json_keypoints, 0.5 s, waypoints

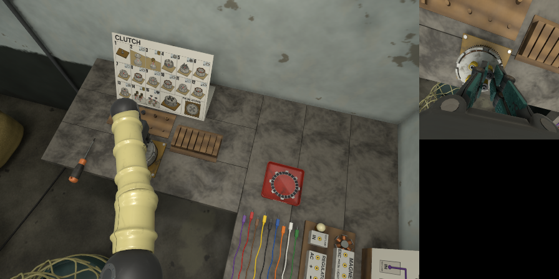R 809 -175 123, 0 0 -100, 17 -98 0, 16. Base. Camera 543 -580 1071, 37 17 -91, 41 -91 0
{"arm": {"points": [809.5, -174.7, 242.7, 806.2, -157.1, 122.7, 812.3, -192.1, 122.6]}, "base": [0.0, 0.0, 0.000]}

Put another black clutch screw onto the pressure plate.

{"arm": {"points": [810.1, -175.1, 236.4, 808.1, -165.0, 116.4, 811.6, -184.9, 116.4]}}
